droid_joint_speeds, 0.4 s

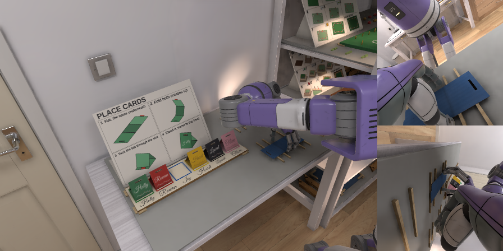R joints 97 49 -103 117 48 -7 -56, 462 15 872, 75 44 -50, -53 85 -4, 0, tips 22 44 81, 17 47 124, 6 44 74, -10 40 66. L joints 95 50 -86 99 109 -90 -107, 374 188 834, -1 2 -100, 90 45 0, 70, tips 15 -4 125, 21 -89 126, 4 -89 125, -13 -89 122. Torso joints 413. Base. Camera -381 595 1531, 81 -4 -58, -11 -99 -9

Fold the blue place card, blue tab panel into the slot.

[0.00, 0.00, 0.00, 0.00, 0.00, 0.00, 0.00, 1.00, 0.000, 0.000, 0.000, 0.000, 0.000, 0.000, 0.000, 0.000, 0.000, 0.000, 0.000, 0.000, 0.03, 0.02, 0.02, 0.04, 0.03, -0.03, 0.04, 0.27, 0.000, 0.000, 0.000, 0.000, 0.000, 0.000, 0.000, 0.000, 0.000, 0.000, 0.000, 0.000, 0.000, 0.000, 0.000, 0.000]
